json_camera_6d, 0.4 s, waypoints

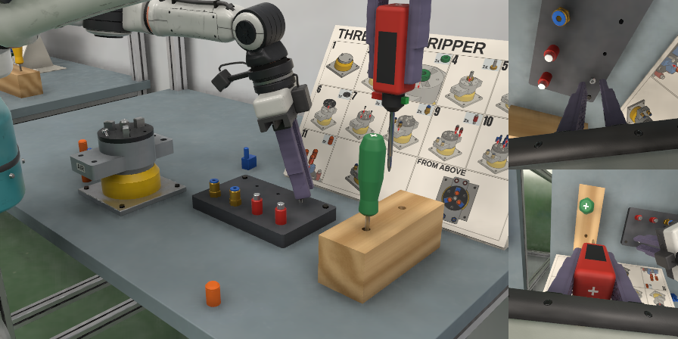R 179 -126 730, 3 93 36, -70 -24 67, 42. L 78 27 914, 28 91 30, 23 -37 90, 23. Base. Camera 414, -3 -93 -37
{"right": {"position": [0.179, -0.126, 0.730], "rotation": [-0.709, 0.276, -0.649, -0.704, -0.238, 0.669], "gripper": 0.042}, "left": {"position": [0.078, 0.027, 0.914], "rotation": [-0.933, 0.182, 0.310, 0.228, -0.367, 0.902], "gripper": 0.023}, "base": [0.000, 0.000, 0.000]}

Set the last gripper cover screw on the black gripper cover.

{"right": {"position": [0.179, -0.127, 0.729], "rotation": [-0.709, 0.276, -0.649, -0.704, -0.238, 0.669], "gripper": 0.032}, "left": {"position": [0.075, 0.039, 0.921], "rotation": [-0.933, 0.182, 0.309, 0.228, -0.367, 0.902], "gripper": 0.023}, "base": [0.000, 0.000, 0.000]}
